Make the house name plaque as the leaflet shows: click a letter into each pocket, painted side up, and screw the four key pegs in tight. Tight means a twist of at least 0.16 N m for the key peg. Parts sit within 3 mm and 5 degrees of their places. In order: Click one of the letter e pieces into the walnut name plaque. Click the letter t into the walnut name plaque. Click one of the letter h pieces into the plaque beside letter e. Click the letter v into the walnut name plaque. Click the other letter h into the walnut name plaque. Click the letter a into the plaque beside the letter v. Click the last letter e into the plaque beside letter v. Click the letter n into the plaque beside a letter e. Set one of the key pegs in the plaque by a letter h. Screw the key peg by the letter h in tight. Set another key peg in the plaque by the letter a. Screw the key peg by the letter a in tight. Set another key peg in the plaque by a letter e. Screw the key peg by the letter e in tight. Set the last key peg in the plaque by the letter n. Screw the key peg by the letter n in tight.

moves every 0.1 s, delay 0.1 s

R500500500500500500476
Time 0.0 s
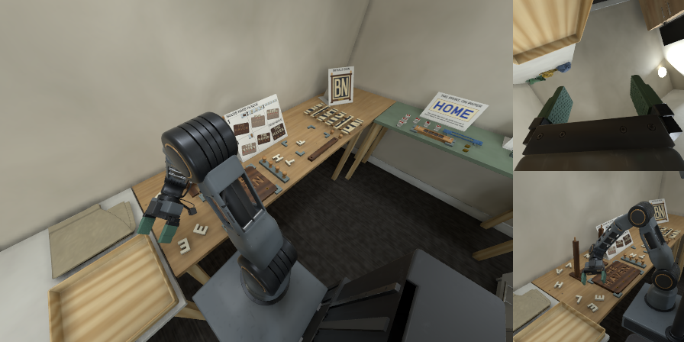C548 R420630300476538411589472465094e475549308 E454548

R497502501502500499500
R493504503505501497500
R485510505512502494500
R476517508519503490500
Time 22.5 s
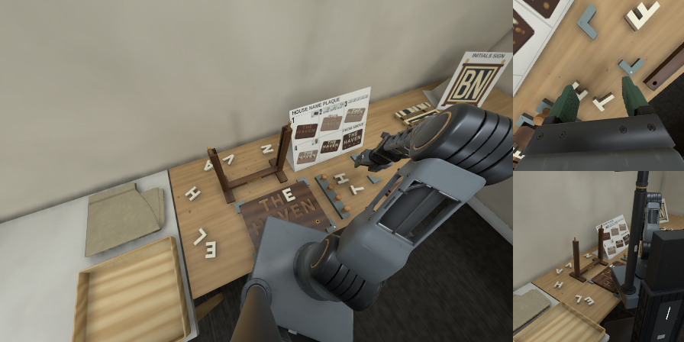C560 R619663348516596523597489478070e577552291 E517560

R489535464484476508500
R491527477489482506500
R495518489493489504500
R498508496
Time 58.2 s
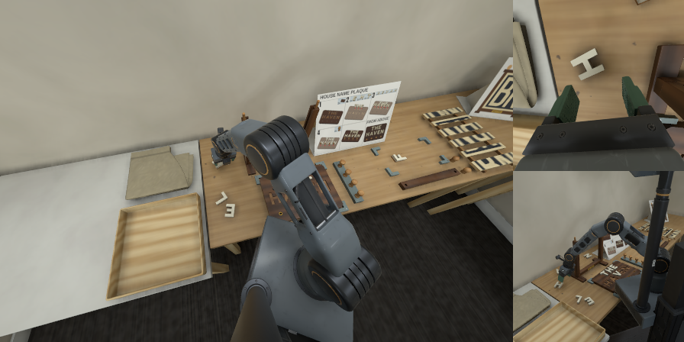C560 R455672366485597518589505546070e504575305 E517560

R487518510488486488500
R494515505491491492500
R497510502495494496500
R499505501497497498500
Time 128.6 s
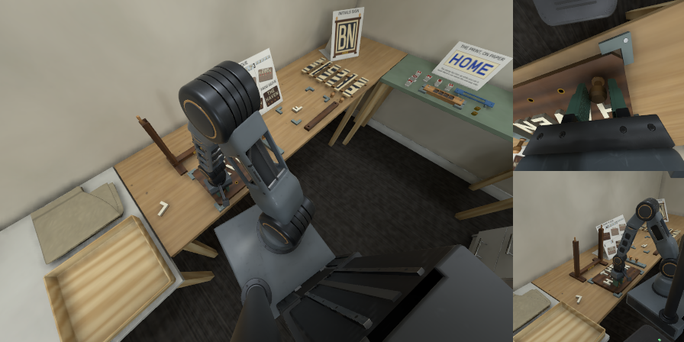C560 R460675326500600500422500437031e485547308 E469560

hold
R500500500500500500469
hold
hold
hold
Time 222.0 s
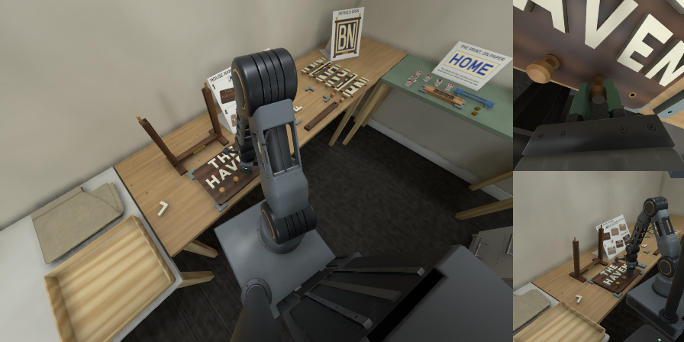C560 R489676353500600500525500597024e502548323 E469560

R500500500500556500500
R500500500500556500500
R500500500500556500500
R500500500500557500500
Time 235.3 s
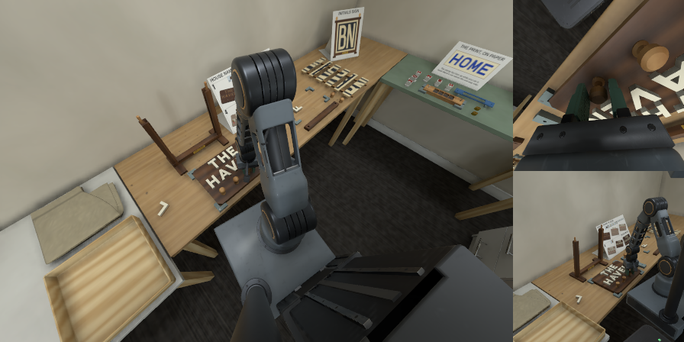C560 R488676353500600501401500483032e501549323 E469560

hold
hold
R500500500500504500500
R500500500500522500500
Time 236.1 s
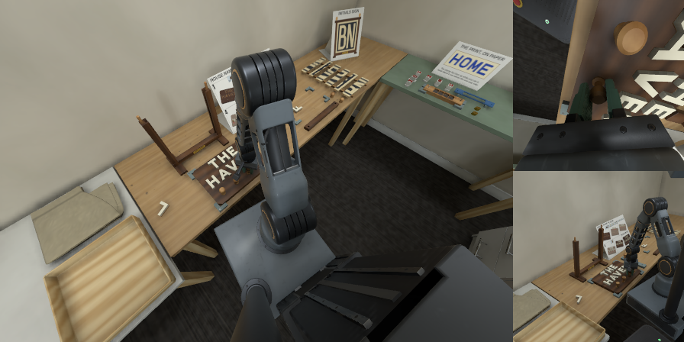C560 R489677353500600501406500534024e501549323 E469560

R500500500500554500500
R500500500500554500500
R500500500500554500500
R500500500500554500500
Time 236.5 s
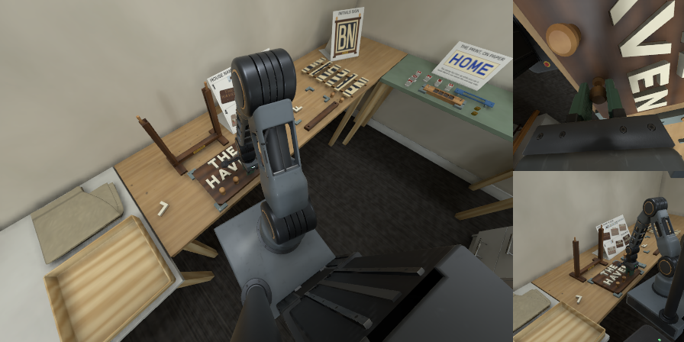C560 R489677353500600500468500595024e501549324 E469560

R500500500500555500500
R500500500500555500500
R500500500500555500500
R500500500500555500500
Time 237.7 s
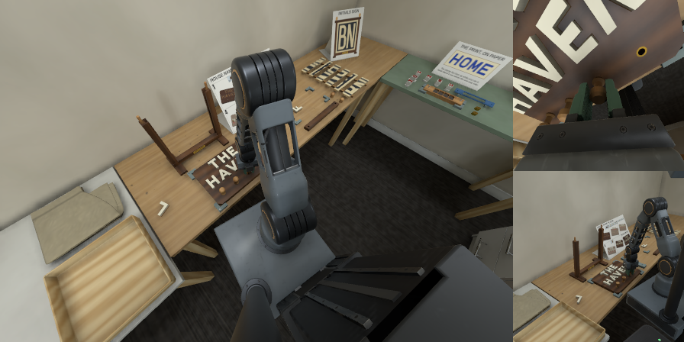C560 R488677353500600500597500523024e501549324 E469560

R500500500500501500510
hold
hold
R500499500
R500495500
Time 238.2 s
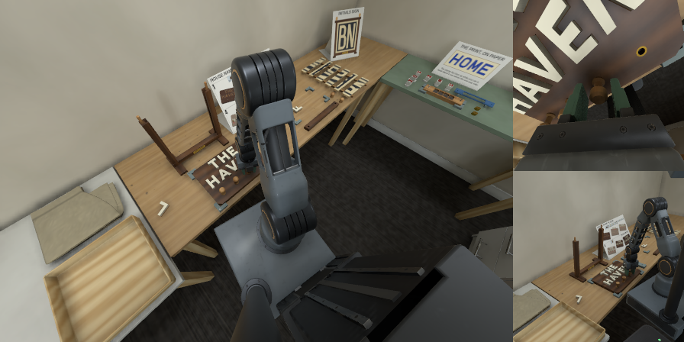C560 R489677353500600500597500522034e501549324 E469560

R501490501501499500500
R501485504505497502500
R502482509510495504505
R504485517517491505500
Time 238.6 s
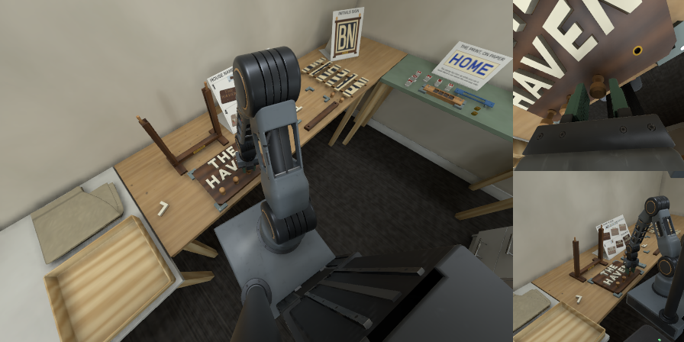C560 R489672355498600505597500525034e504545318 E469560

R505491524521488505500
R504497527521487503500
R503499527519487500500
R504500532518485497500
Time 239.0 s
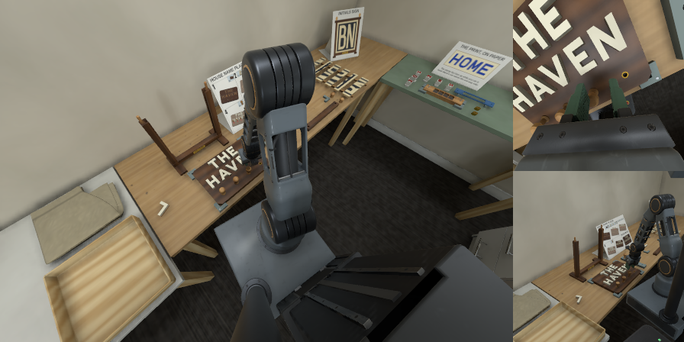C560 R490668363490595529592498539034e507543317 E469560

R505500542520481493500
R506499552518477489500
R506499558514474484500
R507499557508474482500
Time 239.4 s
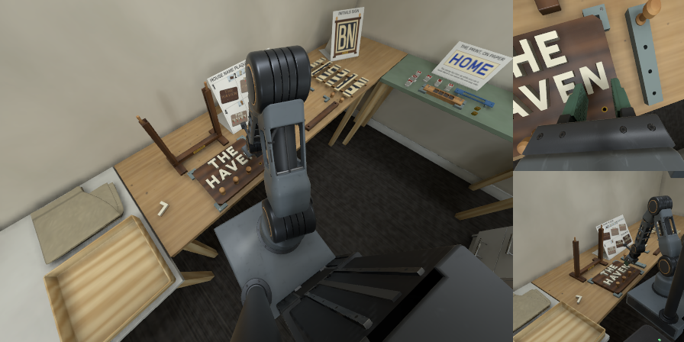C560 R492668381487585551577476560039e507548324 E469560

R507499552501475482500
R507499544494478483500
R506499537489482486500
R506500531484483488500
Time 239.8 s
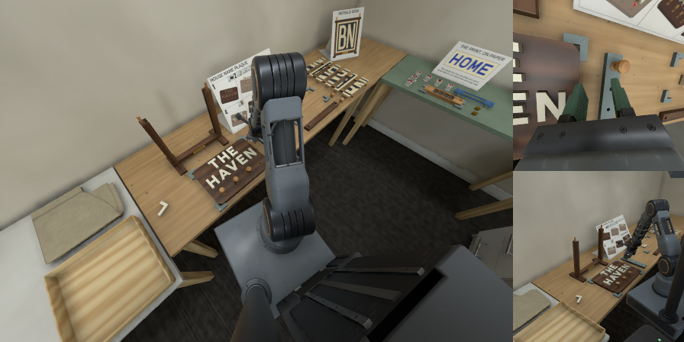C560 R495668405491588546538460583039e509556335 E469560

R506501529478482489500
R506502524476484491500
R504504518478488493500
R503504510483492496500
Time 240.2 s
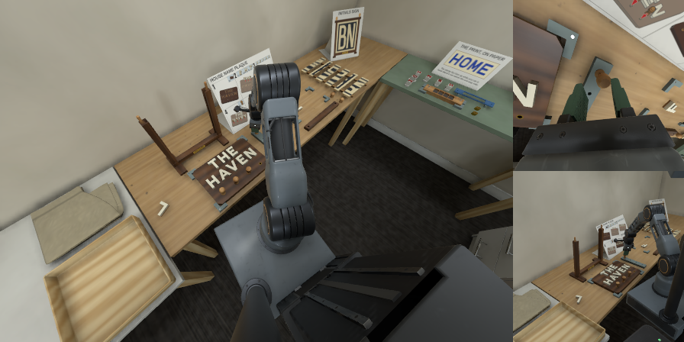C560 R497668416497599515511485598039e509567345 E469560

R502504505488495498500
R501502501494497499500
R500501500
hold
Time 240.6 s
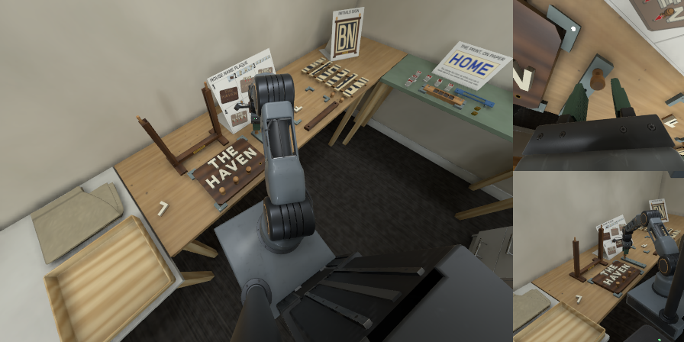C560 R498669418500600500504500600039e509573348 E469560

hold
R500505500
R499509499499500500500
R499511499
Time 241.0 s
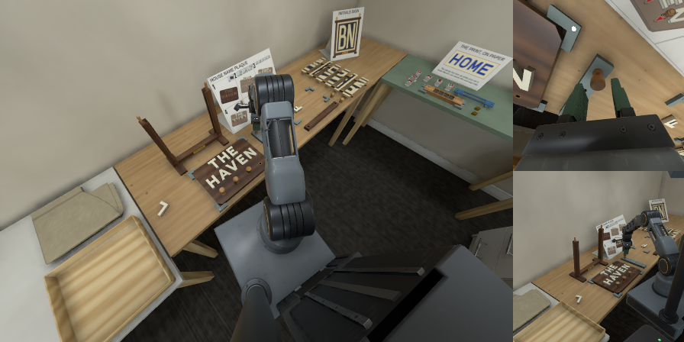C560 R498671418500600500504500600039e509574349 E469560

R500510500
R500509500
R500507500
R500505500
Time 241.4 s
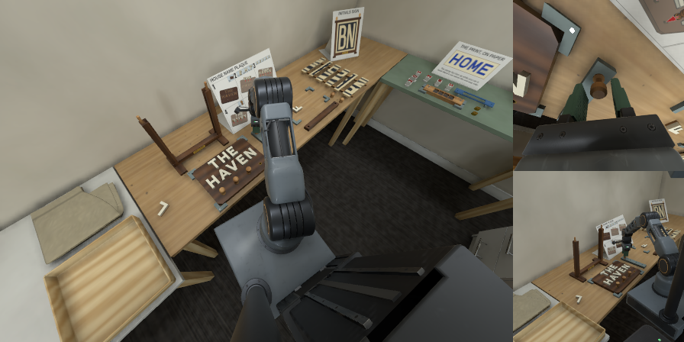C560 R498675418500600499504501600039e509576350 E469560

R500504500
R500503500
hold
hold
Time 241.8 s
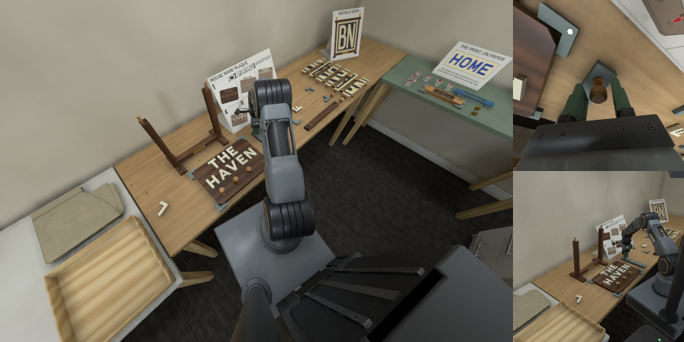C560 R498676418500600500504500600039e509577351 E469560

R500500500500500500461
hold
hold
hold
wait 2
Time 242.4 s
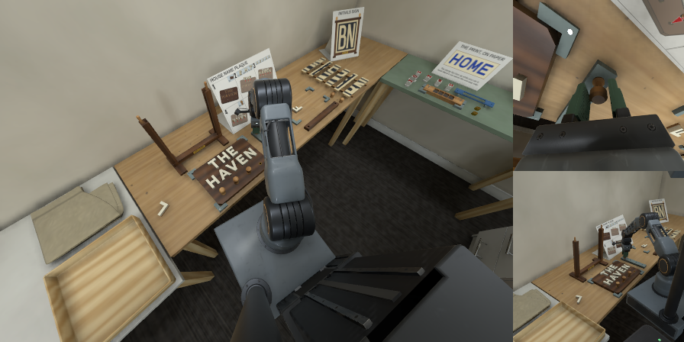C560 R498677418500600500504500600027e509577351 E469560

hold
hold
R500498500
R500494500
R500489500
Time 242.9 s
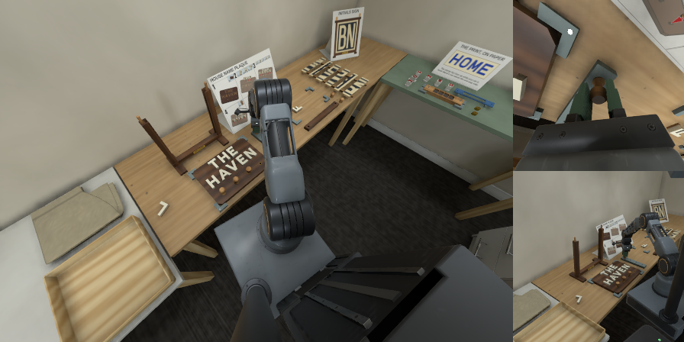C560 R498676418500600500504500600024e509577351 E469560

R500484500
R500480500
R500478500
R500482500
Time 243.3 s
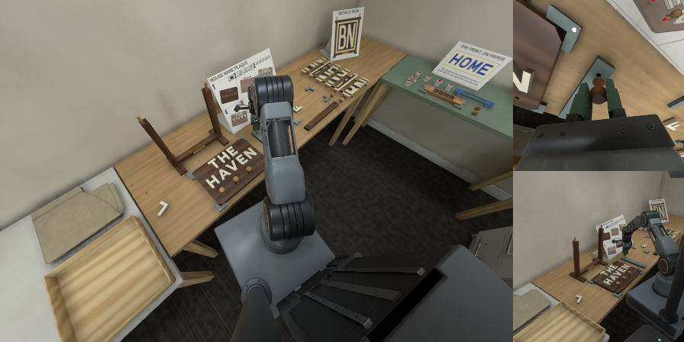C560 R498669418500600500504500600024e509572348 E469560

R500491500
hold
hold
R500496500504498500500
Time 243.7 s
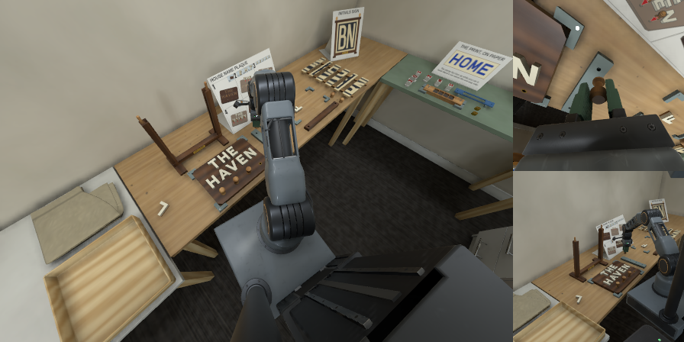C560 R498665418500600500504500600024e509571347 E469560

R500491500508495501500
R501482495514489501500
R502476488520483500500
R503472477523477498500
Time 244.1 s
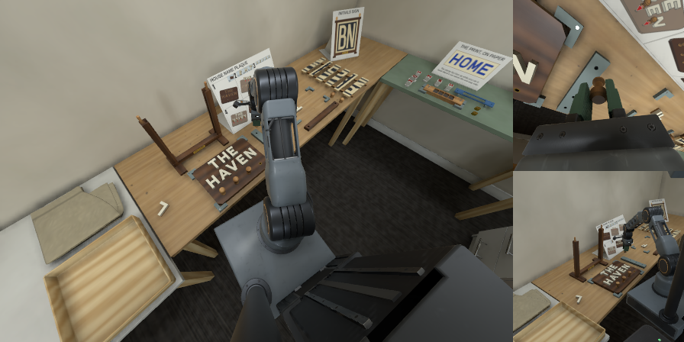C560 R498662417499599511495489599024e510564342 E469560

R504473466521474495500
R506476456516471492500
R507480449511469489500
R507487444506468487500
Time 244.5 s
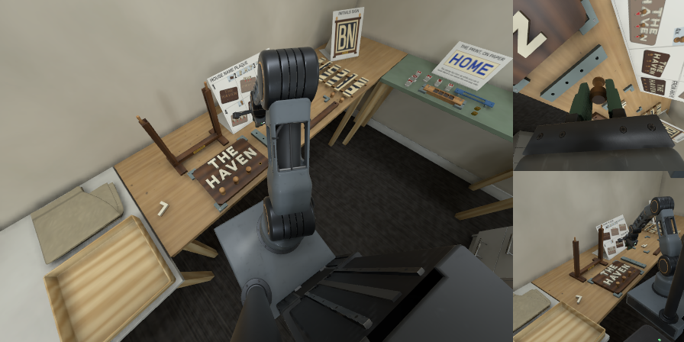C560 R500649401494591541453461579024e513543318 E469560

R505495442501468486500
R503509446497469486500
R502524453492469486500
R501536465487471488500
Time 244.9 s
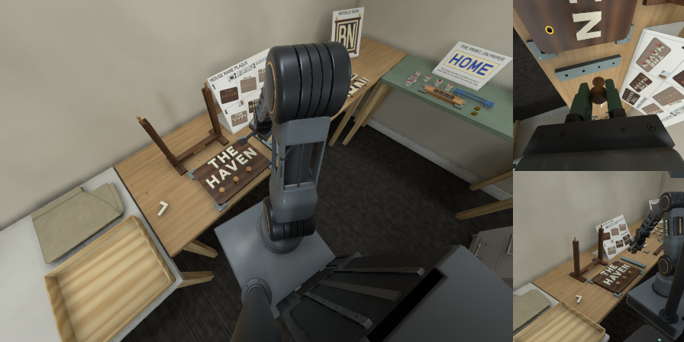C560 R502648380493591541419471551024e515538306 E469560

R501542476483473489500
R501541485481475491500
R500535490480479493500
R500525494484486496500
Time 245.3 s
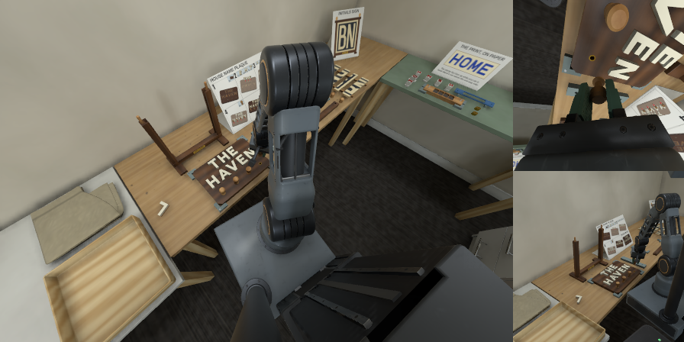C560 R503666368497599513401496514024e512545321 E469560

R501514497490492498500
R501506499495496499500
hold
hold
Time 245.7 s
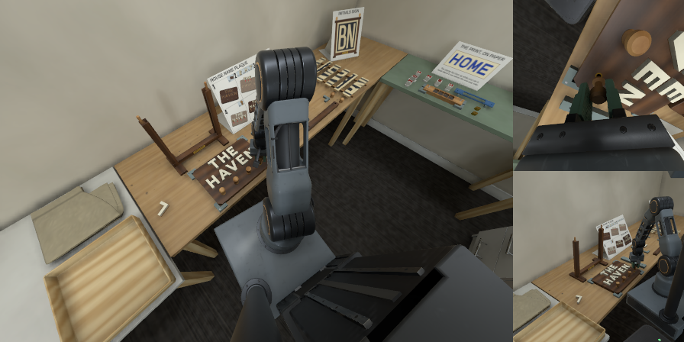C560 R503672367500600500400500503024e511549326 E469560

hold
R500502500
R500505500
R500506500
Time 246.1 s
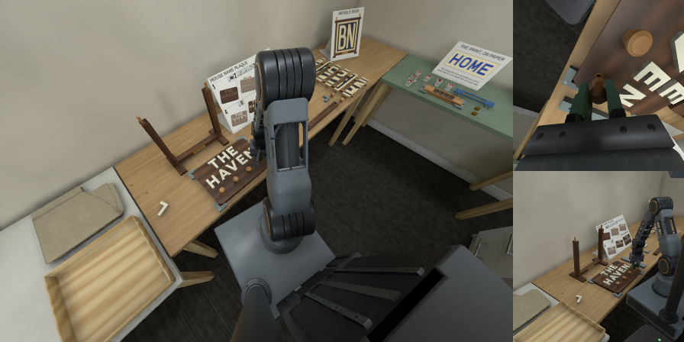C560 R503673367500600500400500503024e511549327 E469560

R500505500
R500505500501500500500
R500504500
R500503500
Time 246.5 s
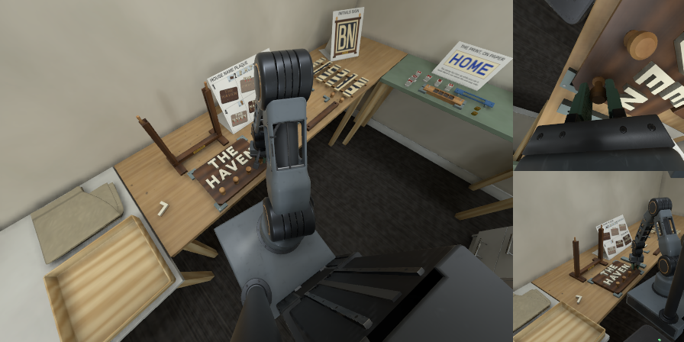C560 R503675367500600500400500503024e510550328 E469560

R500503500500504500500
R500503500500523500500
R500503500500544500500
R500503500500555500500
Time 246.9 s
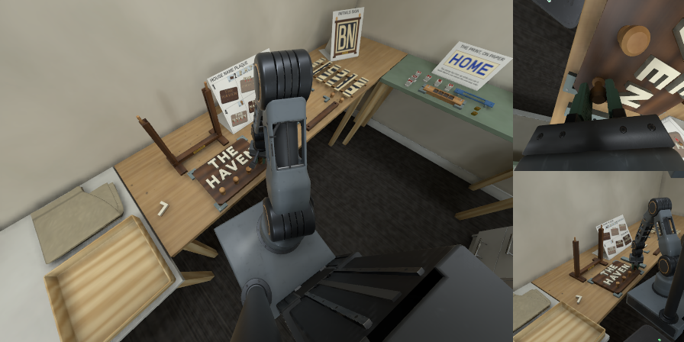C560 R503675367500600500403500525024e510550329 E469560

R500503500500557500500
R500503500500557500500
R500503500500557500500
R500503500500557500500
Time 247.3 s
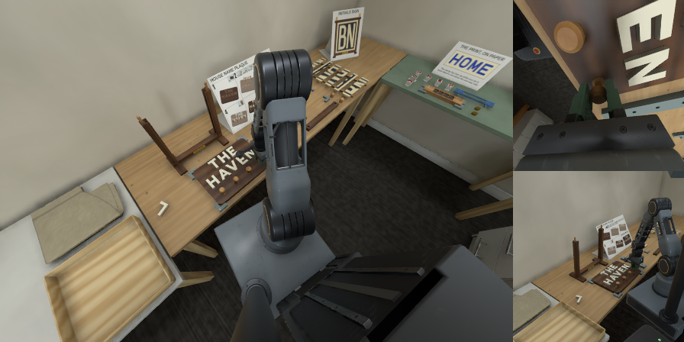C560 R503675367500600500463500593024e510550329 E469560

R500503500500557500500
R501503500500557500500
R501503500500557500500
R500503499500557500500
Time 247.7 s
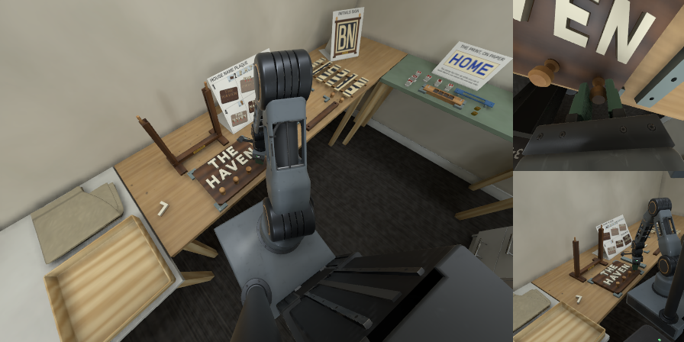C560 R503675367500600500535500594024e510550329 E469560

R500503499500557500500
R500503499500557500500
R500503499500557500500
R500503499500557500500
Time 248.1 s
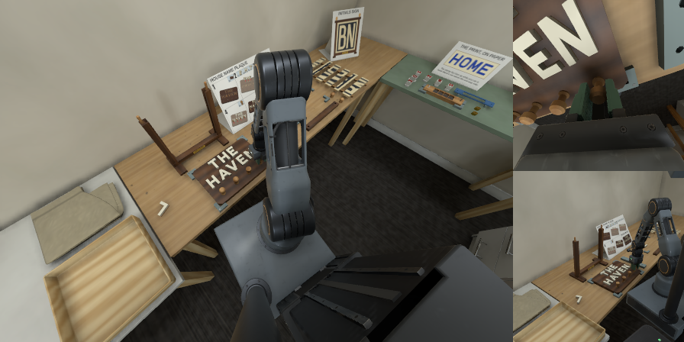C560 R503675367500600500596500527024e510550329 E469560

R500503499500557500500
R500503499500557500500
R500503499500558500500
R500503499500557500500
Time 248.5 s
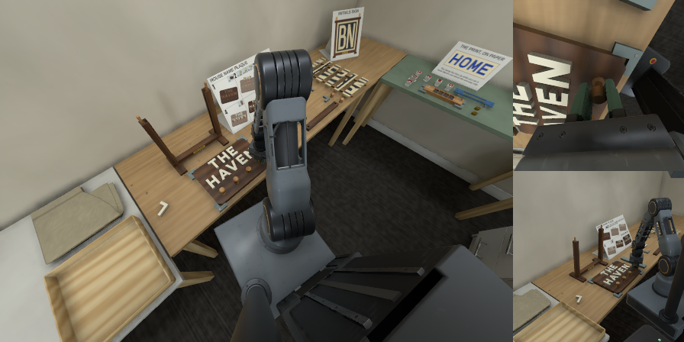C560 R503675367500600500584500446024e510550329 E469560

R500503499500557500500
R500503499500557500500
R500503499500557500500
R499503499500557500500
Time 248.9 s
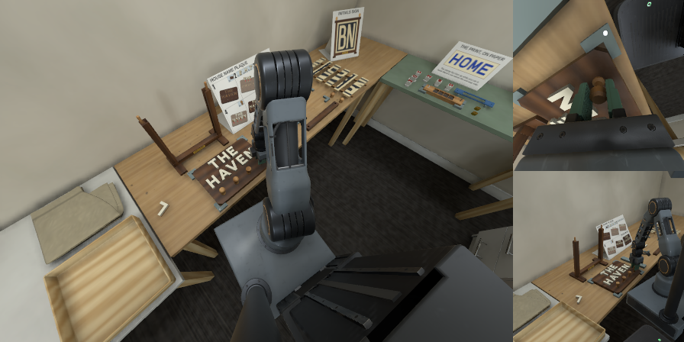C560 R503675367500600501528501404024e510550329 E469560

R499503500500557500500
R499503500500558500500
R499503500500557500500
R499503500500557500500
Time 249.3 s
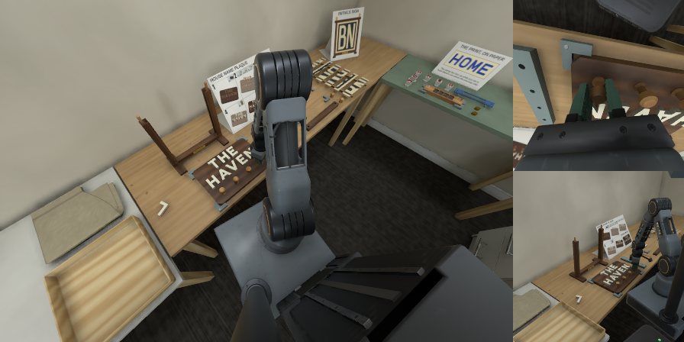C560 R503675367500600501446500416024e510550329 E469560

R500503500500553500500
R500503500500534500500
R500503500500513500500
hold
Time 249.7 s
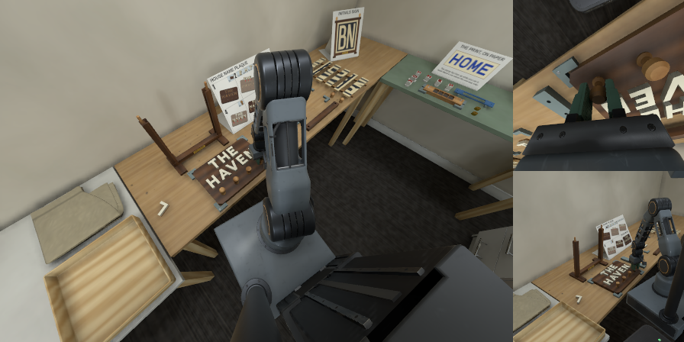C560 R503675367500600500408500461024e510550329 E469560

hold
R500503500500500500514
R500503500500500500507
hold
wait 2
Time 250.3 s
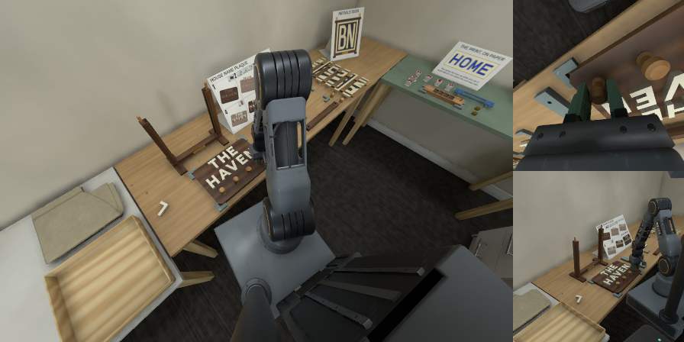C560 R503676367500600500408500462031e510551329 E469560

hold
R500500500500488500500
R500500500500468500500
R500500500500453500500
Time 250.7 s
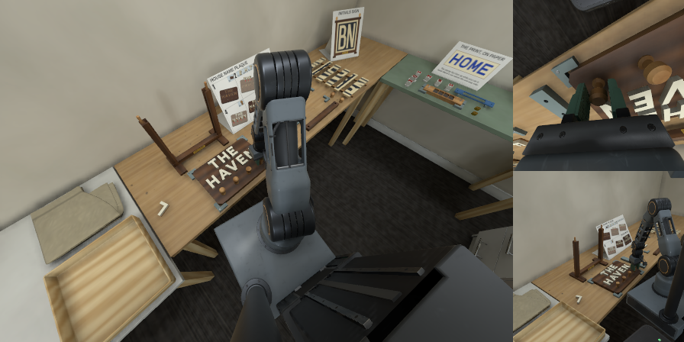C560 R503676367500600500414500450031e510551329 E469560

R500500500500448500500
R500500500500448500500
R500500500500448500500
R500500500500448500500
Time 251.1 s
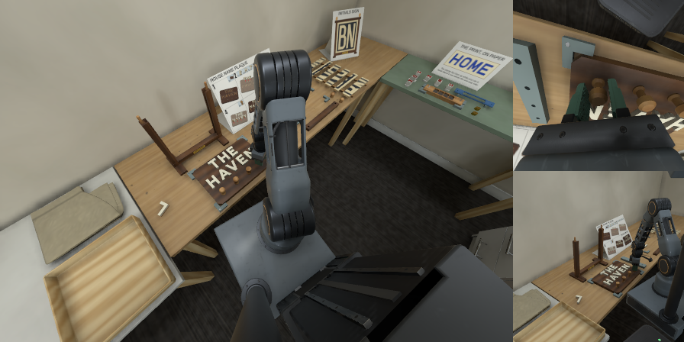C560 R503676367500600501481501402031e510551329 E469560

R500500500500447500500
R500500500499447500500
R500499500499447500500
R500500500500447500500
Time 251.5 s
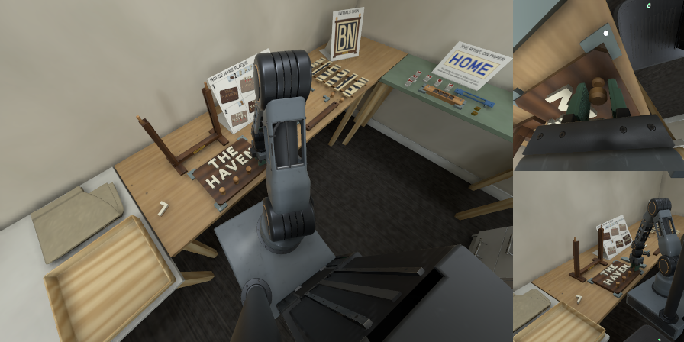C560 R503676367500600500557500418031e510551329 E469560

R500500500500448500500
R500500500500448500500
R500500500500447500500
R500500500500447500500
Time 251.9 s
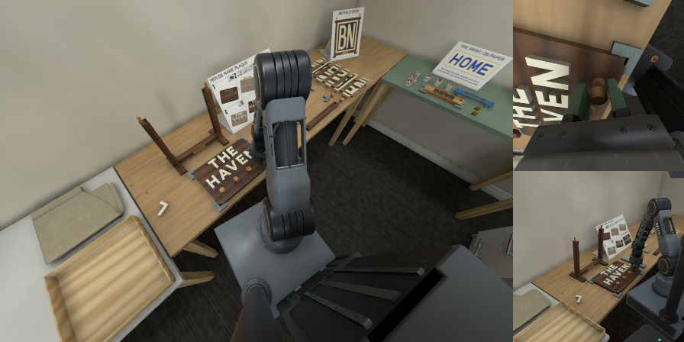C560 R503676367500600500598500481031e510551329 E469560

R500500500500447500500
R500500500500448500500
R500500500500448500500
R500500500500448500500
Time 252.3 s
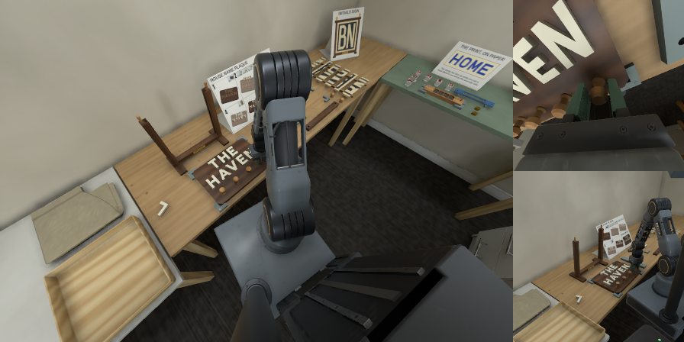C560 R503676367500600500588500547031e510551329 E469560

R500500500500447500500
R500500500500447500500
R500499500500448500500
R500499500500448500500
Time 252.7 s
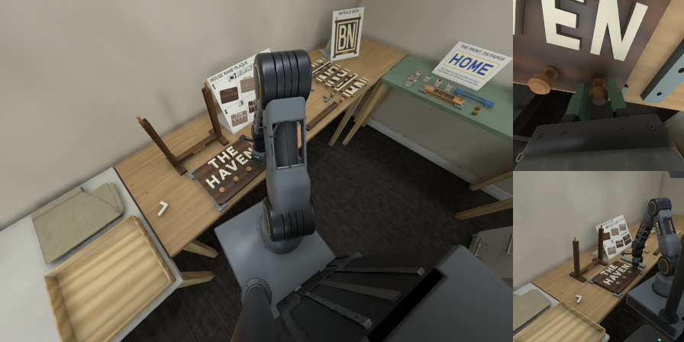C560 R503676367500600500529500596031e510551329 E469560

R500500500500447500500
R500500500500447500500
R500500500500447500500
R500500500500448500500
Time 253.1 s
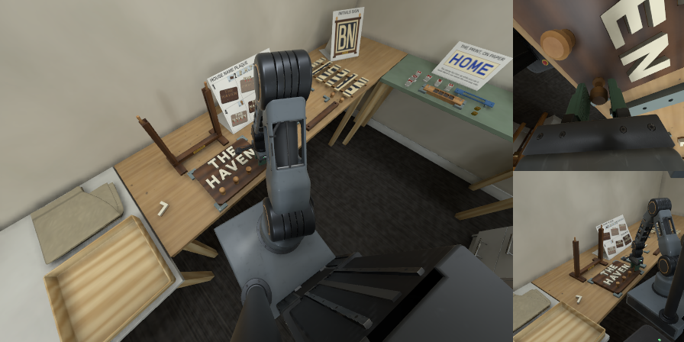C560 R503676367500600500445500583031e510551329 E469560

R500500500500448500500
R500500500500448500500
R500500500500447500500
R500500500500458500500
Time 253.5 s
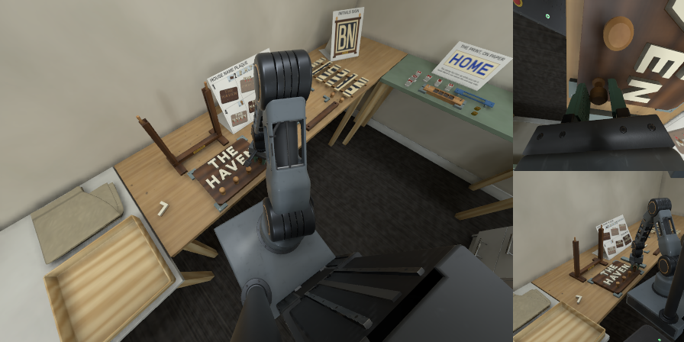C560 R503676367500600500402500520031e510551329 E469560

R500500500500480500500
hold
R500500500500500500500
R500500500500500500469
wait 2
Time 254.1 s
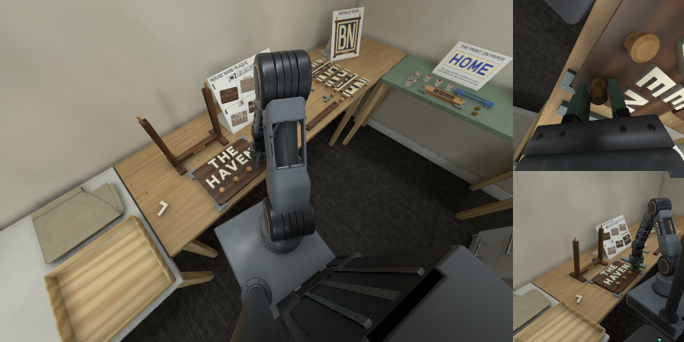C560 R503676367500600500400500502031e510551329 E469560

hold
hold
hold
R500500500500513500500
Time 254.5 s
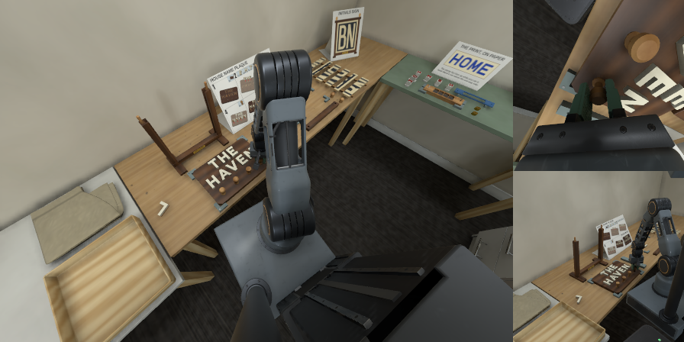C560 R503676367500600500400500502024e510551329 E469560

R500500500500535500500
R500500500500550500500
R500500500500556500500
R500500500500557500500
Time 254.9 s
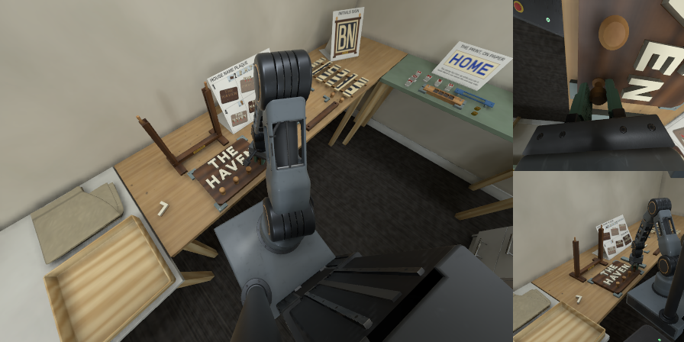C560 R503676367500600500422500562024e510551329 E469560

R500500500500556499500
R501500500500556499500
R501500500500556500500
R501500500500557500500
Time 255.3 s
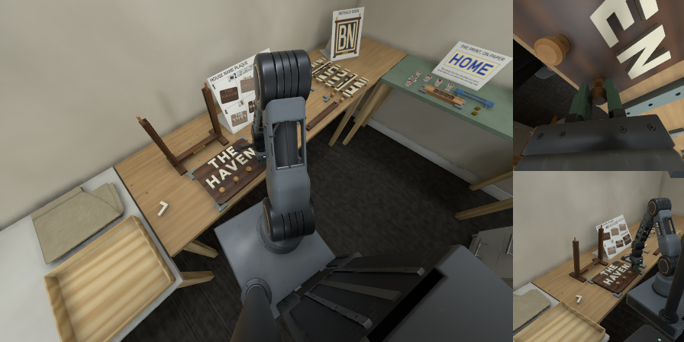C560 R503676367500600500494500600024e510551329 E469560

R501500500500557500500
R500500500500556500500
R500500499500556500500
R500500499500556500500
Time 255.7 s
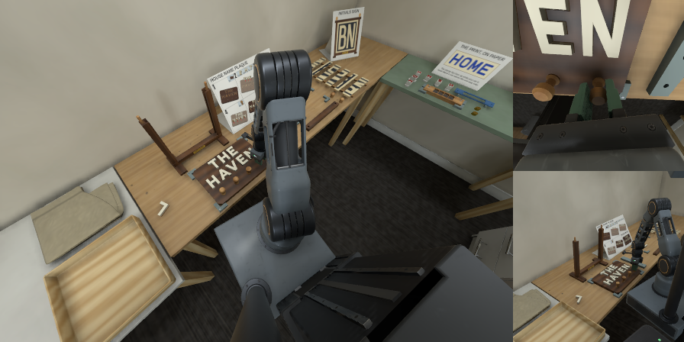C560 R503676367500600500562500579024e510551329 E469560

R500500499500557500500
R500500499500557500500
R500500499500557500500
R500500499500556500500
